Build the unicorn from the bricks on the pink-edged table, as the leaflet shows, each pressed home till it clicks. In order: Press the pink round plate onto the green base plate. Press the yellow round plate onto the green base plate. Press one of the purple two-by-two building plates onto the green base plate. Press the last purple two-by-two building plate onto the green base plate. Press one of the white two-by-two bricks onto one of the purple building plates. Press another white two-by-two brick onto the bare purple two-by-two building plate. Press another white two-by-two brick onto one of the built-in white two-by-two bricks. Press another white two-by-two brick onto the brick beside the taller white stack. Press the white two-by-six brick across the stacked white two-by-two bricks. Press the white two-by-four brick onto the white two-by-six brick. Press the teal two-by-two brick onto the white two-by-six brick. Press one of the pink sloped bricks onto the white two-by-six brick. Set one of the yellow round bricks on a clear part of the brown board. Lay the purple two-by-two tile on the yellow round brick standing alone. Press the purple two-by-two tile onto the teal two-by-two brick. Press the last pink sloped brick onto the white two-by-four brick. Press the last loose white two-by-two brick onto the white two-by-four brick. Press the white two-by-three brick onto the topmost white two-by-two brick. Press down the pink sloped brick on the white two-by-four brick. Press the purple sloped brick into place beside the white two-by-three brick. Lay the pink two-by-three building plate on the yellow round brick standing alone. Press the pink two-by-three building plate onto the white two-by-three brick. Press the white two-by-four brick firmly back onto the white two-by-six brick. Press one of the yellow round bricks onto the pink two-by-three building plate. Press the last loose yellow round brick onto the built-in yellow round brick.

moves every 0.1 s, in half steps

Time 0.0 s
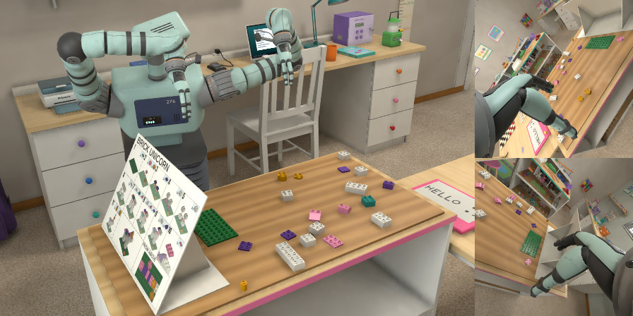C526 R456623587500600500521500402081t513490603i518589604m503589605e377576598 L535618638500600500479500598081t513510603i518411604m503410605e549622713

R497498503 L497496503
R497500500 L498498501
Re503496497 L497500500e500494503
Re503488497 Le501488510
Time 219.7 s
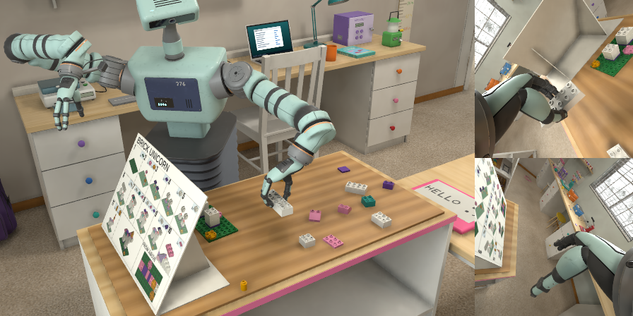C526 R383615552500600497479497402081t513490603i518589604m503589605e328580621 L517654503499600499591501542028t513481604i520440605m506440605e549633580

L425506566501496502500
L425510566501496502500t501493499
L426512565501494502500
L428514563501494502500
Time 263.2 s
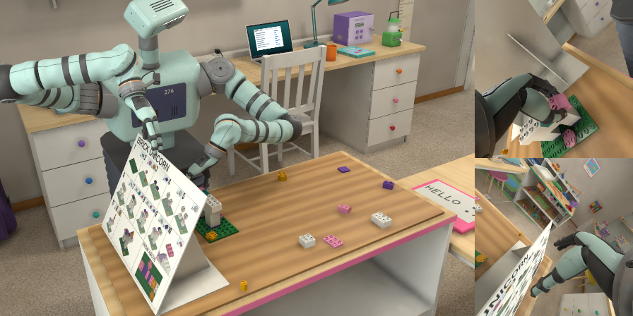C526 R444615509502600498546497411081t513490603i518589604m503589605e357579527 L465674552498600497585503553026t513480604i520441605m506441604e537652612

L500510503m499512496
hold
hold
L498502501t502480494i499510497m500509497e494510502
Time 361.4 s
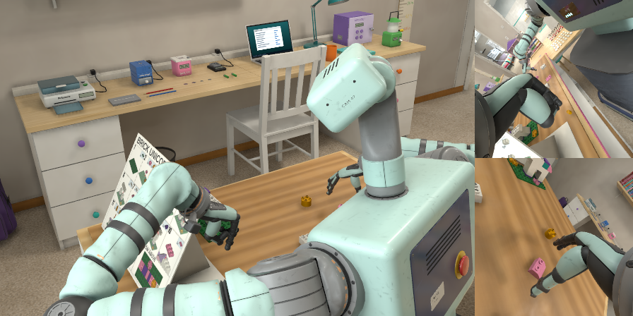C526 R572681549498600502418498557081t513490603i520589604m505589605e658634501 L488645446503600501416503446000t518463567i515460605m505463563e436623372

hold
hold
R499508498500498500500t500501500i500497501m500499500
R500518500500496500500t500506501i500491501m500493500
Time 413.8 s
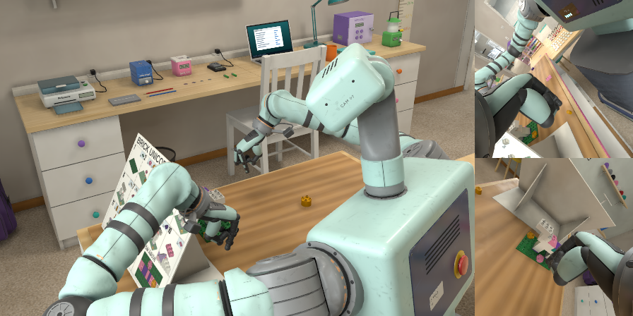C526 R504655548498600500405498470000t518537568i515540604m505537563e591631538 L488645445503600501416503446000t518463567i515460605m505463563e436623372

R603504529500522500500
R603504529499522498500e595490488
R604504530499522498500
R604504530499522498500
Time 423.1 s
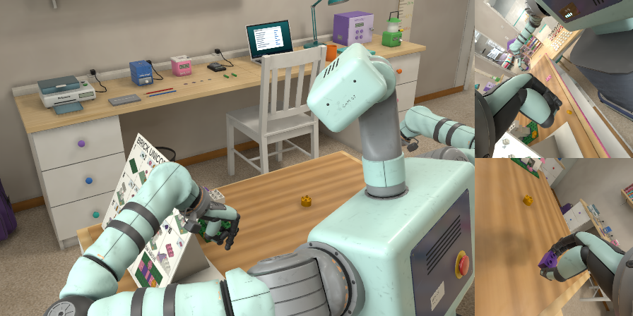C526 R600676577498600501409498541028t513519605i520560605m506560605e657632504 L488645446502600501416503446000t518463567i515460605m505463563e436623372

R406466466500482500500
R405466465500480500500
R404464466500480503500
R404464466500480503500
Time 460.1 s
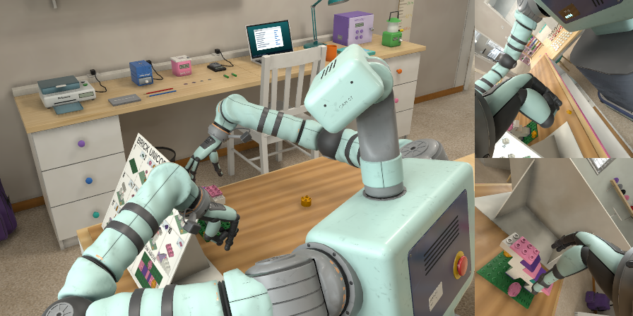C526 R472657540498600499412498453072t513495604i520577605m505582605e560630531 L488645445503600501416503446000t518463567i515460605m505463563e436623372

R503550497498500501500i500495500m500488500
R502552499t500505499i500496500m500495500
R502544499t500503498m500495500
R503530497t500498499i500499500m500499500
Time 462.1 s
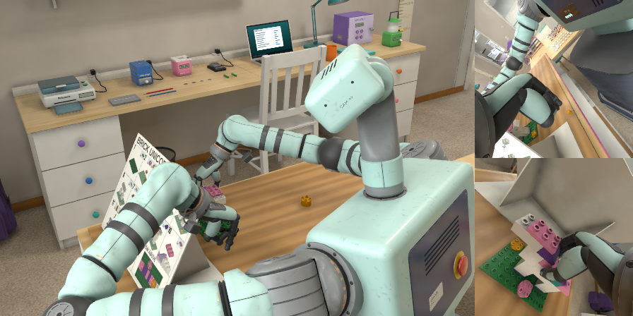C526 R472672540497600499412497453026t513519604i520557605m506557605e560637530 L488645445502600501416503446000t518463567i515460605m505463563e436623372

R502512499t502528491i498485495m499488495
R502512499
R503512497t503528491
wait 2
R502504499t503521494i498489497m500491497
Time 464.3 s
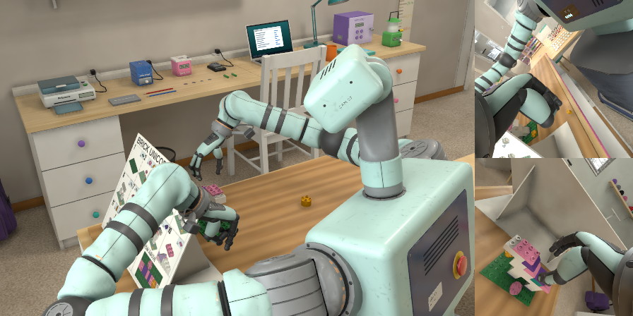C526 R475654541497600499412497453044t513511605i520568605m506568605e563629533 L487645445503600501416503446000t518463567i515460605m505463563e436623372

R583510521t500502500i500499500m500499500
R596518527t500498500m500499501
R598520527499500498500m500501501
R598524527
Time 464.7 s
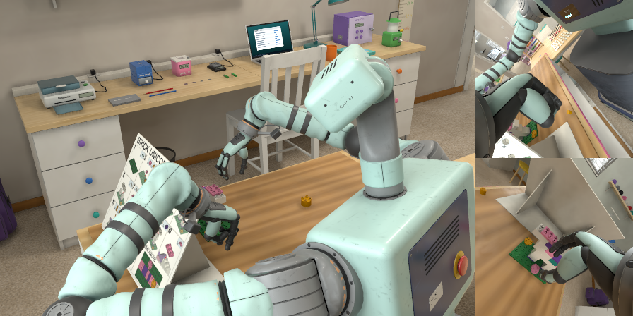C526 R494658547497600499412497453040t513514604i520566605m505566605e581633537 L488645445503600501416503446000t518463567i515460605m505463563e436623372

R597528525
R597530525499500498500
R597532525
R594536525
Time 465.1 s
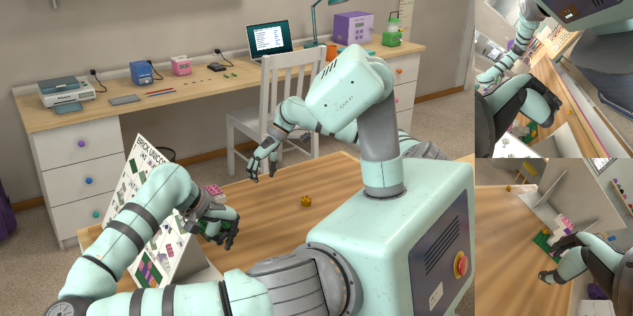C526 R515665552497600499412497454041t513513604i520566605m505566605e601635537 L488645445503600501416503446000t518463567i515460605m505463563e436623372

R593540524
R593542524
R589542522
R578538521
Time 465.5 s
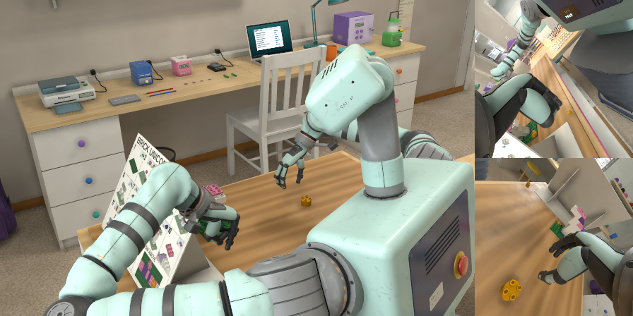C526 R535674558497600499412497453041t513513604i520566605m505566605e617636533 L488645445503600501416503446000t518463567i515460605m505463563e436623372

R564534517
R542526509
R523516502
R510506499
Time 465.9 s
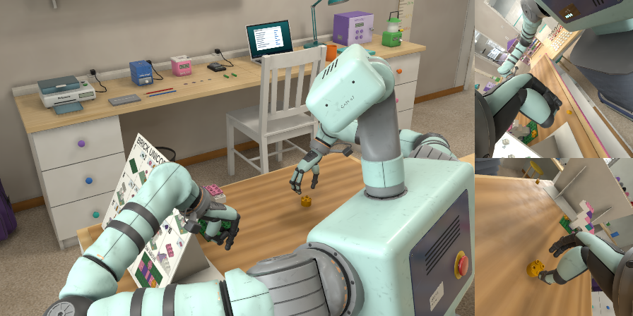C526 R545681561497600498412497453041t513513604i520566605m505566605e623637530 L488645446503600501416503446000t518463567i515460605m505463563e436623372

hold
hold
R500496497500502500500
hold
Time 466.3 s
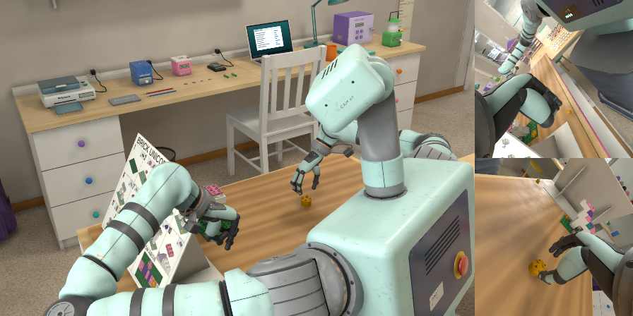C526 R546681561498600498411497454041t513513604i520566605m505566605e623637530 L488645446503600501416503446000t518463567i515460605m505463563e436623372

R500504497
R500514497
R500526497
R499536498
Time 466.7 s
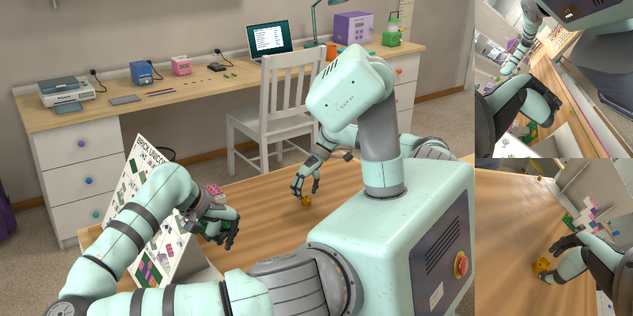C526 R545686561498600498411497454041t513513604i520566605m505566605e623639529 L488645445502600501416503446000t518463567i515460605m505463563e436623372

R497534497
R500522497
R502512496
hold
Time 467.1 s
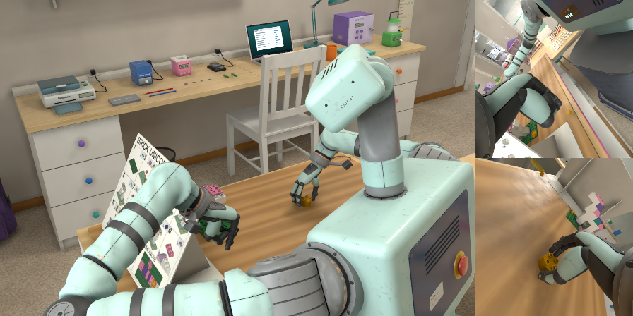C526 R545691561498600498411497454041t513513604i520566605m505566605e622643529 L488645446502600501416503446000t518463567i515460605m505463563e436623372

hold
Rt500503500i500497500m500497500
Rt500505500i500491500m500491500
Rt500505500i500490500m500495500
Rt500504500i500494500m500495500
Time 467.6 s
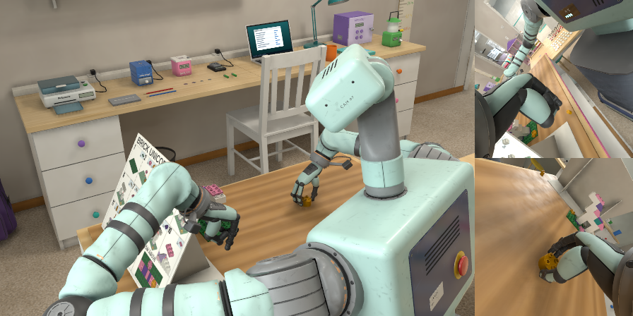C526 R545691561498600498411497454031t513517604i520559606m505560605e622643528 L488645446503600501416503446000t518463567i515460605m505463563e436623372

Rt500504500i500496500m500496500
Rt500501500m500499500
Rt500504499i499497499m500499499
Rm500499499
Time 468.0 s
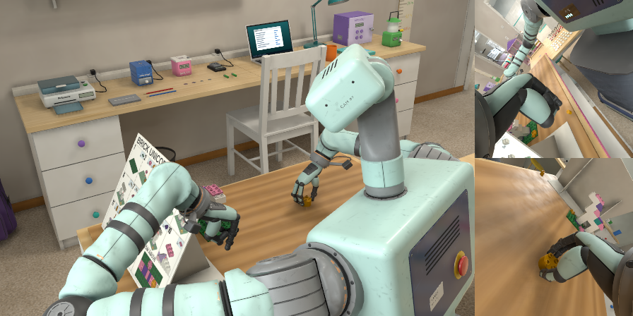C526 R545691561498600498411497454028t513517605i520557606m505558605e622643528 L488645445503600501416503446000t518463567i515460605m505463563e436623372

Rt500506499i500496499m500497499
hold
hold
R502492499t501506499
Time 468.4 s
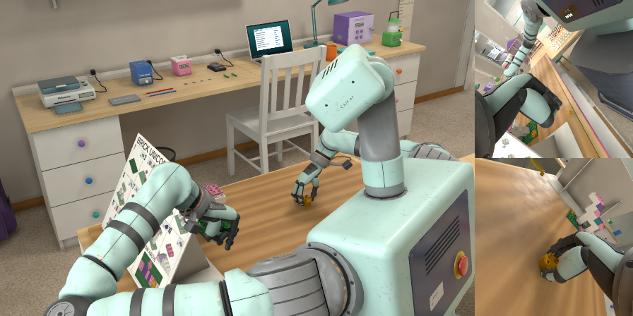C526 R545691561498600498411497454027t512518604i521557605m505558605e622643528 L488645446503600501416503446000t518463567i515460605m505463563e436623372

R502484499i499496499
R500474497t501507499
R500466497
R500460497
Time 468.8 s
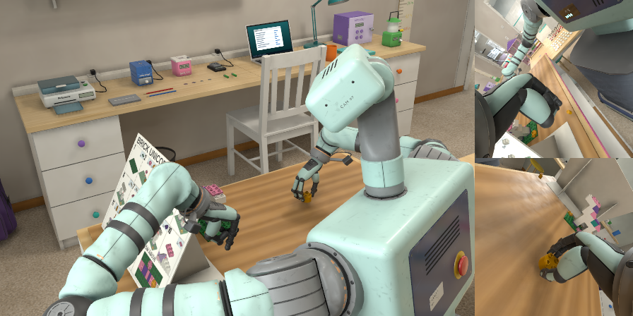C526 R545686561498600498411497454027t513518604i520557605m505558605e622640529 L488645446503600501416503446000t518463567i515460605m505463563e436623372

R500458497m500497499
R500468497
R502482499
hold
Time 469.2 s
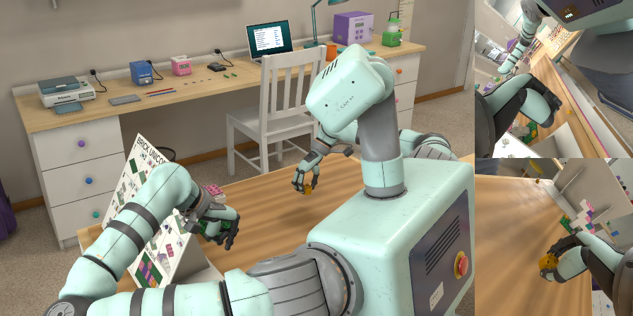C526 R545680561498600498411497454027t513518604i520557605m505557605e623637530 L488645445503600501416503446000t518463567i515460605m505463563e436623372

R500494497t501508499i499495499
hold
R500496497
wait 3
R499496496
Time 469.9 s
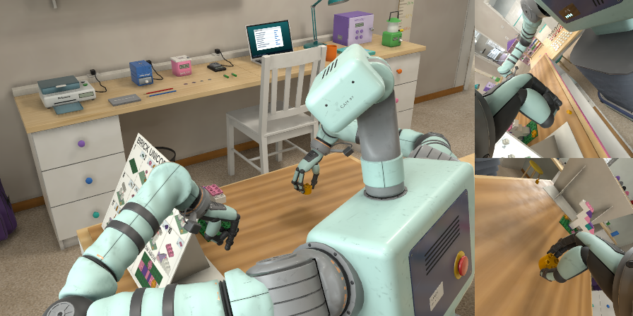C526 R545680561498600498411497454026t513518604i520556605m505557605e623637530 L488645446502600501416503446000t518463567i515460605m505463563e436623372

hold
hold
hold
R488490492
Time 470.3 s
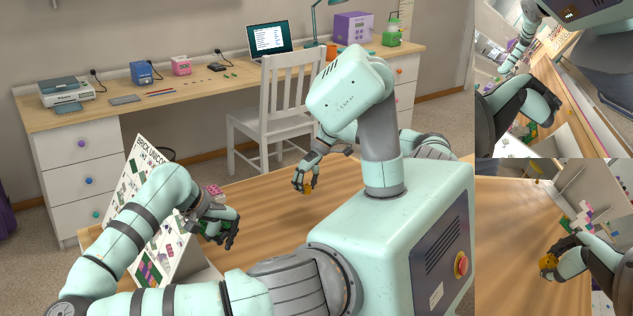C526 R545680561498600498411497454026t513518604i520556605m505557605e623637530 L488645446502600501416503446000t518463567i515460605m505463563e436623372

R472480485
R451466476
R433454467
R424450462499500498500
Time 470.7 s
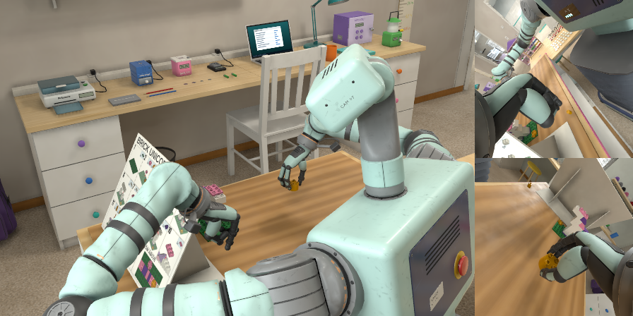C526 R533673555498600498411498454026t513518604i520556605m505557605e617636533 L488645446502600501416503446000t518463567i515460605m505463563e436623372

R420448460
R418450459
R418452459499500498500
R418452459
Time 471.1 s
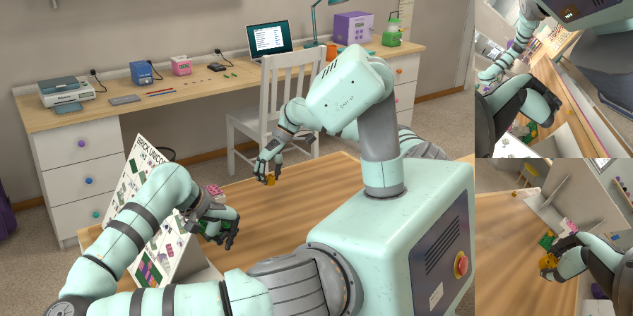C526 R514662546500600497411499454026t513518604i520556605m505557605e603633537 L488645445502600501416503446000t518463567i515460605m505463563e436623372

R418454459498498501500
R417458457498498501500
R414462457499500498500
R414466457t502508499m500497500
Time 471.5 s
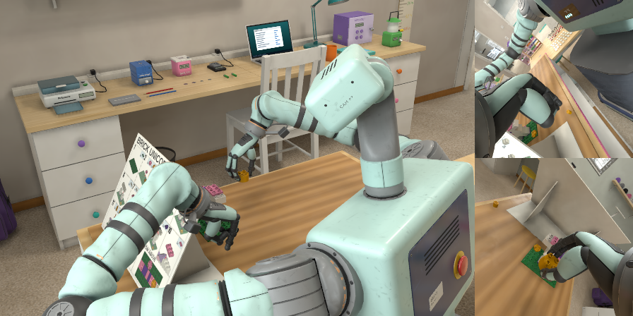C526 R495654537502600496412500453026t513518604i520556605m505557605e585630538 L488645445502600501416503446000t518463567i515460605m505463563e436623372

R416468459498500501500
R424476462
R436486467
R461500478
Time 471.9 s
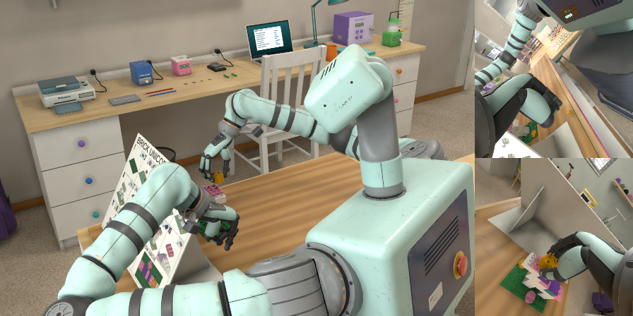C526 R479650530502600495412499453026t514518605i520557606m506557606e568628535 L487645445503600501416503446000t518463567i515460605m505463563e436623372

R483508489
R496506498
R502500499
hold
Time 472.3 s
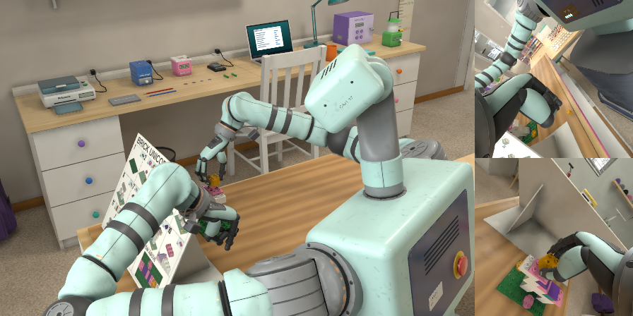C526 R478652529501600495412499453026t514518605i520557606m506557606e566628534 L488645445503600501416503446000t518463567i515460605m505463563e436623372

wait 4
R503498500
hold
R503496500
Rt500508498
hold
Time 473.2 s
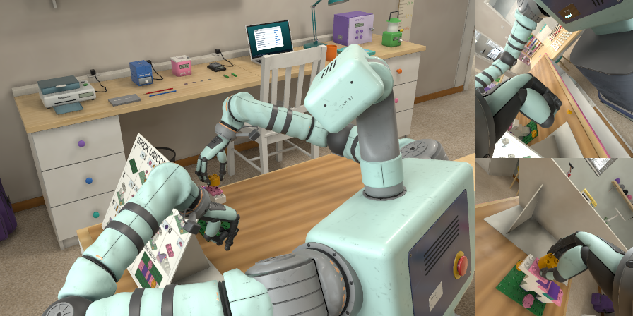C526 R478652530501600495412499453026t514518605i520557606m506557606e566629534 L488645445503600501416503446000t518463567i515460605m505463563e436623372

R503498497
R506506498501496502500
R509512498504494502500
R506514498
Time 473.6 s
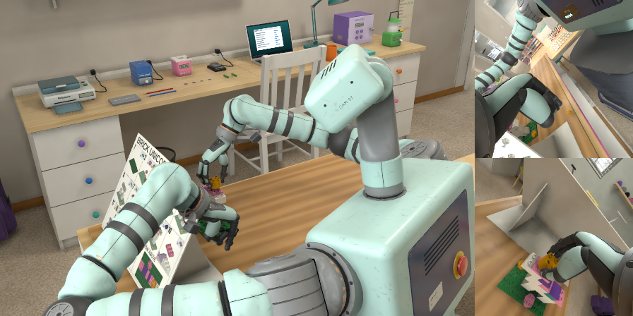C526 R479654529500600497413499451026t513518604i520557606m506557606e567630534 L488645445503600501416503446000t518463567i515460605m505463563e436623372

R503512500
R502510499
R502506499
hold
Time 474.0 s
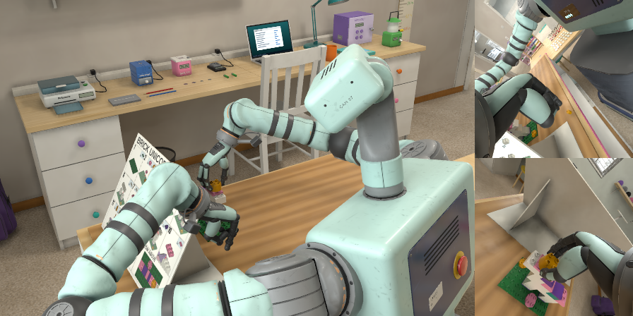C526 R479657530500600497413499451026t513518604i520556605m506557606e567631534 L488645445503600501416503446000t518463567i515460605m505463563e436623372

hold
R502500499
hold
hold
R502494499
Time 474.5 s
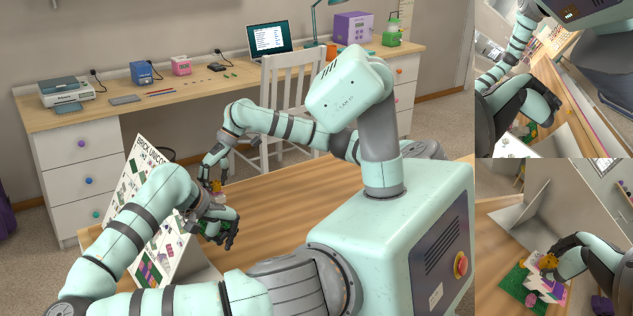C526 R479657529500600497413499451026t513518604i520556605m506557606e567631534 L488645445503600501416503446000t518463567i515460605m505463563e436623372

R502488499
R502488499501500502500
R502494496503502503500
R502504496
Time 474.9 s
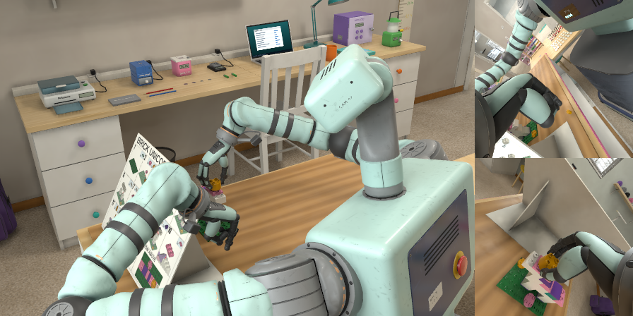C526 R478656529499600498413498451026t513518604i520556605m506557606e568631534 L488645445503600501416503446000t518463567i515460605m505463563e436623372

R502508499
R502506499
hold
hold
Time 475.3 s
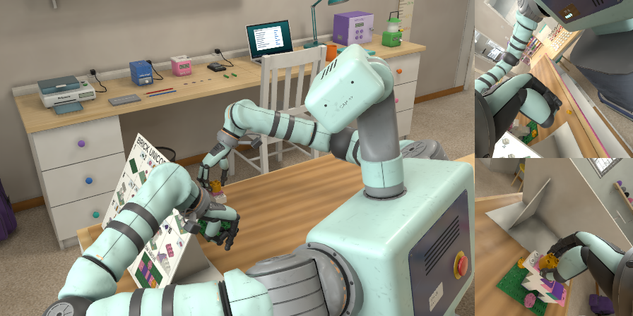C526 R478657529499600498413498452026t513518604i520556605m505557606e568632534 L488645445503600501416503446000t518463567i515460605m505463563e436623372

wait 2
Rt500514497i499493498m499494498
R502502499t501523494i499488497m499490496
R502506499t502528491i498486496m499488495
R500510500
R501514502
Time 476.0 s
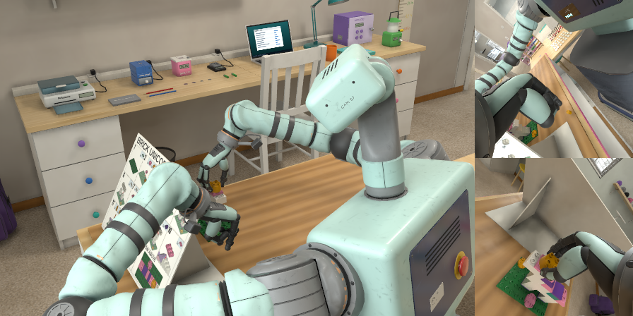C526 R478658529499600498413498452024t513519604i520555605m504556605e568632534 L488645445502600501416503446000t518463567i515460605m505463563e436623372

R501516502
R500512503i498486496
hold
hold
hold
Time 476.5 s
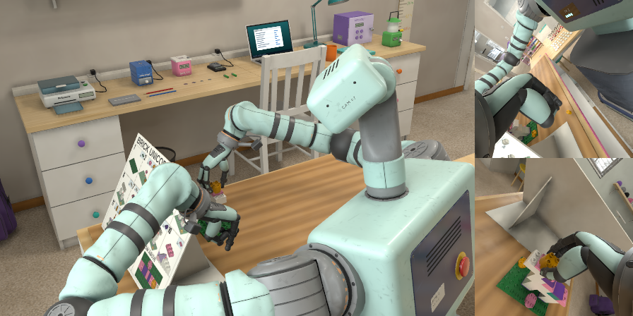C526 R478658529499600498413498451024t513519604i520555606m504556605e568633534 L488645445503600501416503446000t518463567i515460605m505463563e436624372

R502504499t501514496i499493498m500494498
R503498497t499500500i499500500m500500501
R503494497t500499500i500501500m500501500
R504490499t500499500i500502500m500502500
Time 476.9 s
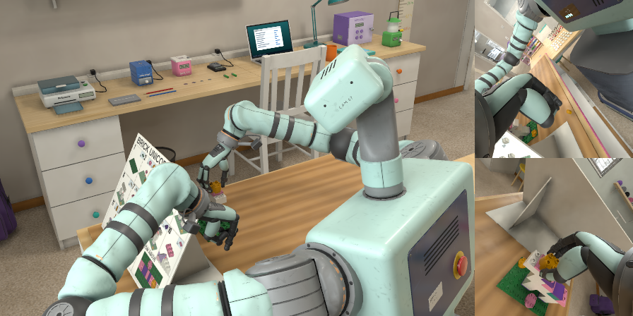C526 R478658529499600498413498451028t513517604i520557606m504557605e568632534 L487645446503600501416503446000t518463567i515460605m505463563e436624372

R504482499t500499500i500502500m500502500
R503474495t500498500i500503500m500503500
R506468482t500493500i500510500m500508500
R511468467t500504500i500499500m501499500
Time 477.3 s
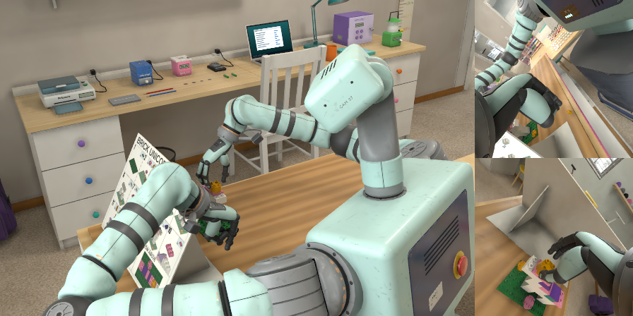C526 R479652527499600498413498452038t513513604i520563606m504563605e568630535 L488645445503600501416503446000t518463567i515460605m505463563e436623372

R519488439i499495499
R526512416t501516497i499488498m501491498
R529528407498502501500t500504500i500498500m500498500e519532497
R528536409t500506499i500498499m500497499e515536493
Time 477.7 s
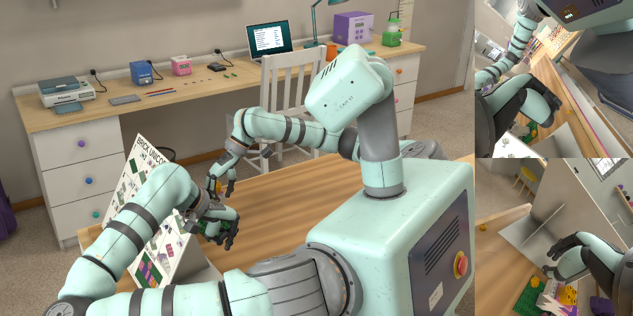C526 R484656509498600499412498453020t513523604i520555605m505557605e573633535 L488645445503600501416503446000t518463567i515460605m505463563e436623372

R529540410t499497501i500503501m500502501e509534492
R528542412e505534491
R526546413500502500500e500538487
R526546416e497540484
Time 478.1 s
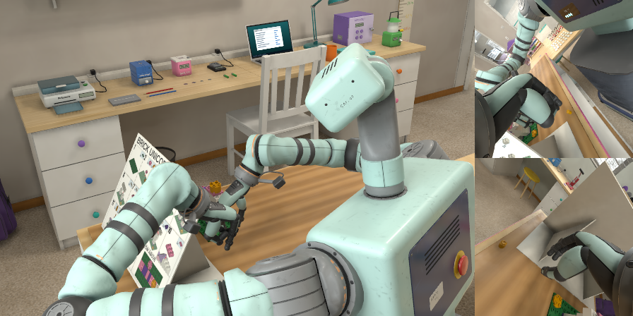C526 R490666490498600499411498454023t513522604i520557606m505558605e574640533 L488645445503600501416503446000t518463567i515460605m505463563e436623372

R527548414
R526550418
R522546429
R518540441498502501500
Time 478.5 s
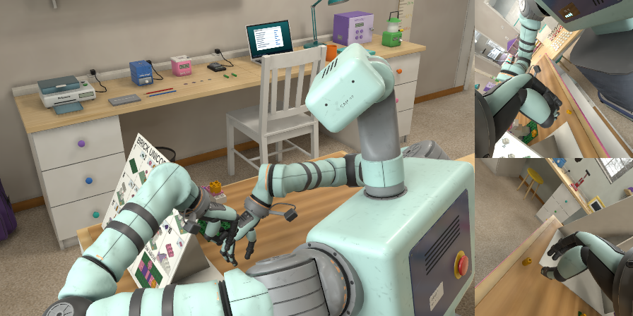C526 R495677473498600499411498454024t513521604i520557606m505558605e573649529 L488645445503600501416503446000t518463567i515460605m505463563e436623372

R513530460
R509520479500500500500
R504508492
hold
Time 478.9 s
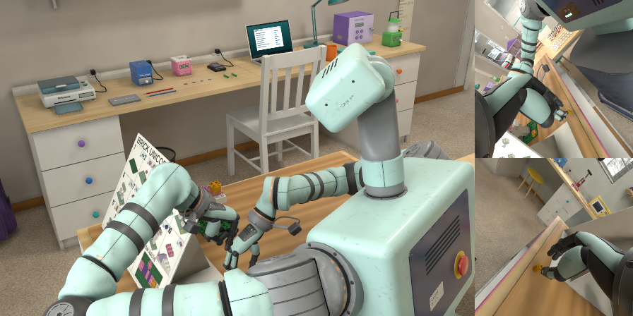C526 R496681469498600499411497454024t513521604i520557606m505558605e573654526 L488645445503600501416503446000t518463567i515460605m505463563e436623372

hold
R503498500
hold
R503508500
R500520500
R500532500
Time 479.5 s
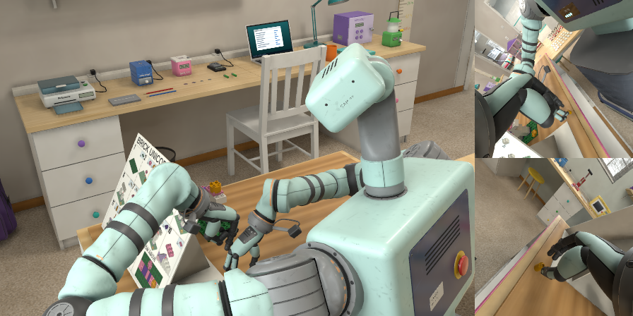C526 R496684469498600499411497454024t513521604i520557606m505558605e573655526 L488645445503600501416503446000t518463567i515460605m505463563e436623372

R500536500
R502528499
R503516500
R502506499
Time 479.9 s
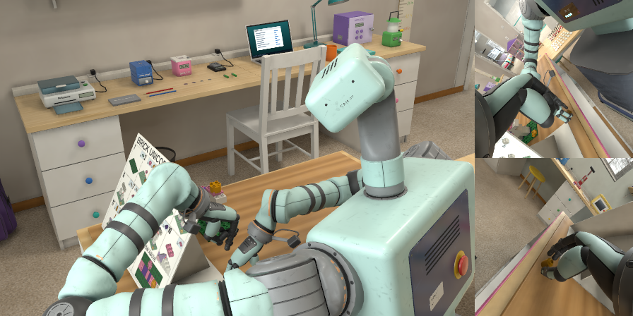C526 R496690469498600499411497454024t513521604i520557606m505558605e575659524 L488645445503600501416503446000t518463567i515460605m505463563e436623372

hold
hold
Rt500503500i500496500m500497500
Rt500505500i500494500m500495500
